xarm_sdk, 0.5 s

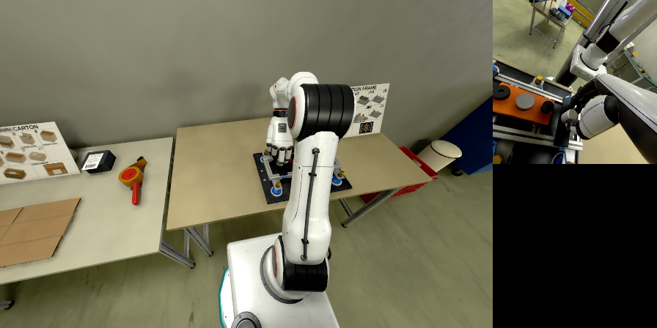R 497 -119 135, 0 -2 -100, -97 23 0, 23, tips 22 44 177, 34 88 178, 9 89 178, -15 61 80, -31 60 72. Base. Camera 17 141 726, 62 -12 -78, -19 -98 0
arm.set_servo_cartesian([497.1, -119.2, 135.3, -179.9, -1.1, -103.4])
arm.set_gripper_position(145)
arm.move_thumb(21.9, 43.9, 176.6)
arm.move_index(33.9, 88.4, 178.3)
arm.move_middle(9.1, 88.5, 177.9)
arm.move_ring(-14.6, 60.8, 79.6)
arm.move_little(-31.2, 59.7, 72.4)
base.move(0.0, 0.0, 0.0)

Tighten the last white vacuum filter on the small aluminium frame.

arm.set_servo_cartesian([495.8, -119.7, 134.5, -180.1, -0.4, -136.3])
arm.set_gripper_position(57)
arm.move_thumb(22.1, 46.7, 176.6)
arm.move_index(33.8, 87.0, 178.3)
arm.move_middle(9.1, 87.4, 177.8)
arm.move_ring(-15.0, 61.3, 79.3)
arm.move_little(-30.5, 59.6, 72.4)
base.move(0.1, 0.0, 0.0)
